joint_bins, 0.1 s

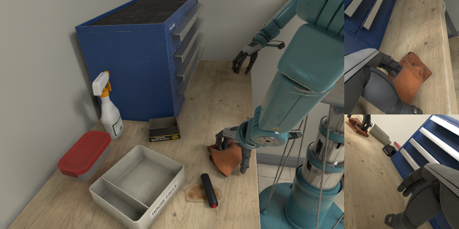R joints 65 49 -108 101 -1 4 61, 405 -94 62, 15 36 -92, 36 85 39, 51, tips 15 14 124, 21 79 125, 4 79 125. L joints -47 100 -21 119 119 20 -54, 249 388 26, 6 4 -100, -84 54 -3, 80, tips 15 1 124, 21 -95 125, 4 -94 125. Torso joints 465. Base. Camera 95 837 512, 51 -64 -57, -82 -57 -9

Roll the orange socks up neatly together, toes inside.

128 128 128 128 128 128 128 134 128 128 128 128 128 128 128 128 128 125 129 134 128 138 125 121 151 128 126 128 128 130 128 128 130 128 128 128 128 128
